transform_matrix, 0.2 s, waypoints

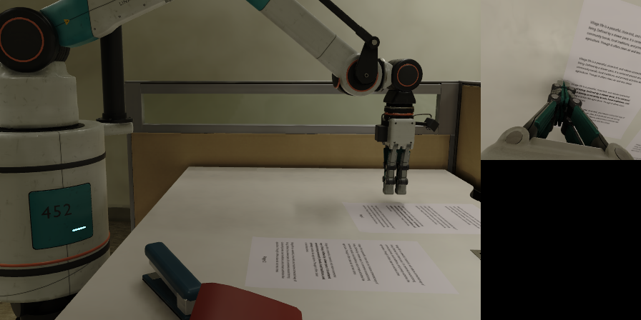R 496 634 41, 0 0 -100, 73 -68 0, 0. Camera 1082 -346 306, -74 65 -18, 66 75 0
matrix: 0.683 0.730 0.002 0.496 0.730 -0.683 -0.001 0.634 0.001 0.003 -1.000 0.041; gripper: 0.000

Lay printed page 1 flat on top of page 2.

matrix: 0.683 0.730 0.002 0.498 0.730 -0.683 -0.001 0.632 0.001 0.002 -1.000 0.029; gripper: 0.001
